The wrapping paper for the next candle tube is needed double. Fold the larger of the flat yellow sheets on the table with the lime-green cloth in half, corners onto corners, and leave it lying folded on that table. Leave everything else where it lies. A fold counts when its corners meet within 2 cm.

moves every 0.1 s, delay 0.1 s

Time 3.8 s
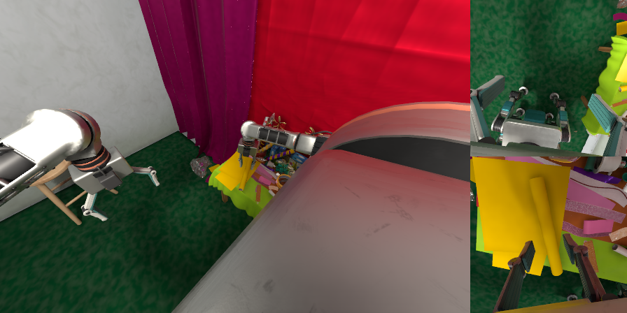C547 R521676398500600499596500471055e584593346 L424608308500600500569500572144e388554232 E454547

hold
R501510500
R501519500
R500528500
R499531500
R500529500
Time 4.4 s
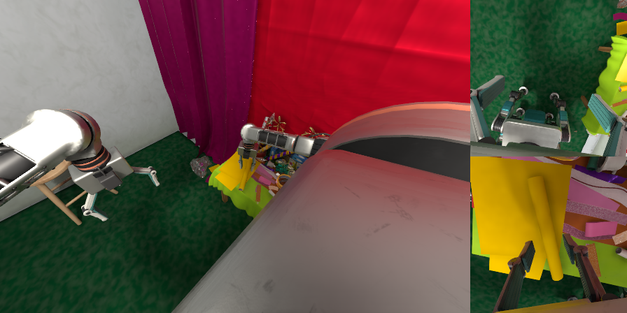C547 R521682398500600499596500471055e582595345 L424608308500600500569500572144e388554232 E454547

R500525500501499500500
R500521500
R500518499
R501512500
hold
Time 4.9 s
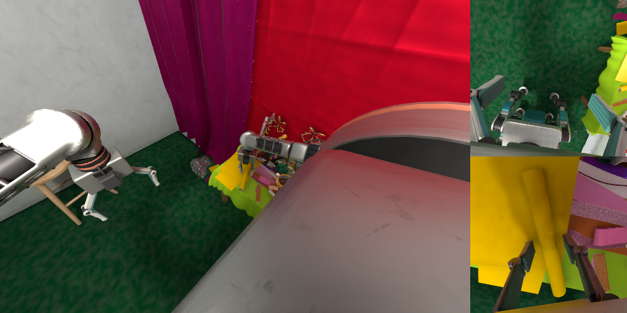C547 R521692398500600500596500472055e578599343 L424608308500600500569500572144e388554232 E454547

hold
hold
R500500500500500500466
hold
hold
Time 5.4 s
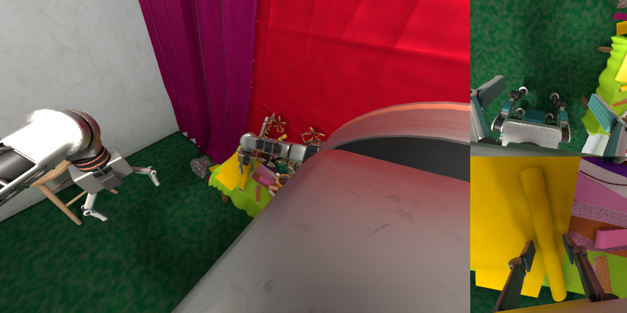C547 R521694398500600500596500472046e578600342 L424608308500600500569500572144e388554232 E454547

hold
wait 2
R500498500500500500493
R501491499
R503484497500502500500
R510485491500507500504
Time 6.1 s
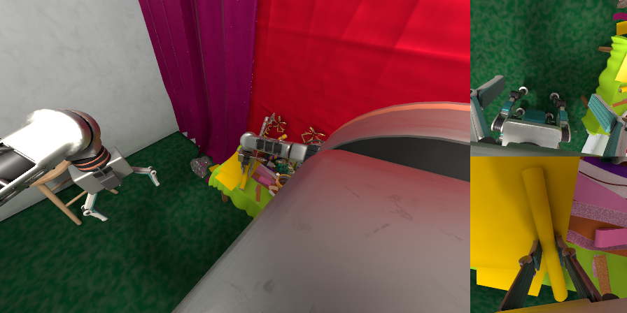C547 R521692398500600500596500472026e578599342 L424608308500600500569500572144e388554232 E454547

R516490486500512500500
R522496481499516500500e529496491
R523499480499518500500
R521501482499516500500
R517502486500513500500
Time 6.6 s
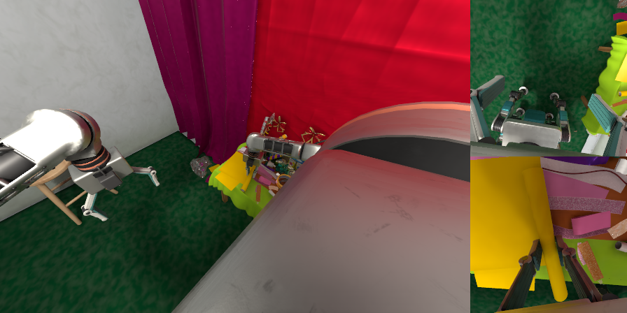C547 R529689391500600500588500453027e589597340 L424608308500600500569500572144e388554232 E454547

R511505490500508500500
R507509494500505500500
R503512497
R501513498
R500509499
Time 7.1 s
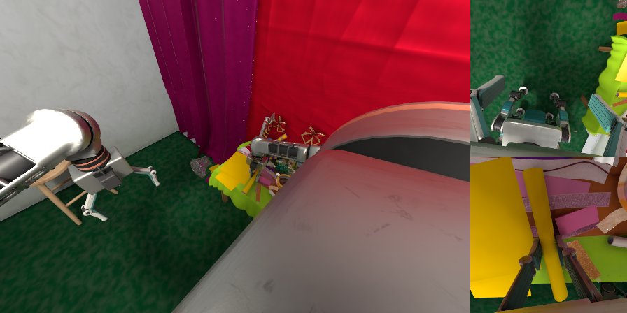C547 R533692388500600500583500444027e594596338 L424608308500600500569500572144e388554232 E454547

R500504500
hold
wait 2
R500500500500500500515
hold
hold
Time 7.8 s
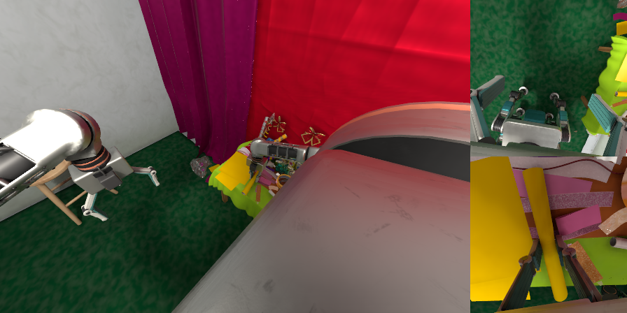C547 R533694387500600500583500444027e593598337 L424608308500600500569500572144e388554232 E454547

hold
hold
hold
hold
hold
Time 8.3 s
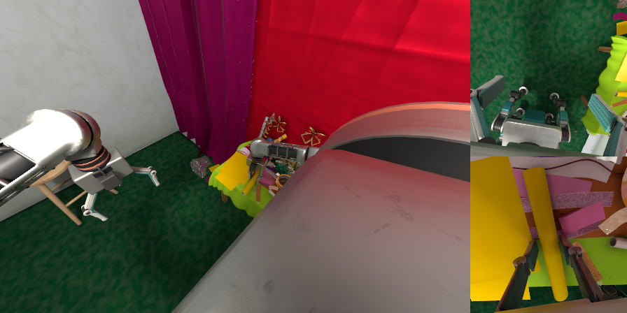C547 R533694387500600500583500444042e593598337 L424608308500600500569500572144e388554232 E454547

R500495500
R500486500
R499474502
R496464506
R488465517
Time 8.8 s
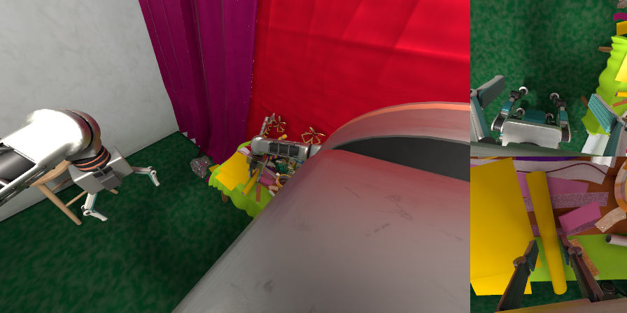C547 R532688388500600501583500444042e595595338 L424608308500600500569500572144e388554232 E454547

R479476530
R470489541
R466496546
R467498546
R470498541
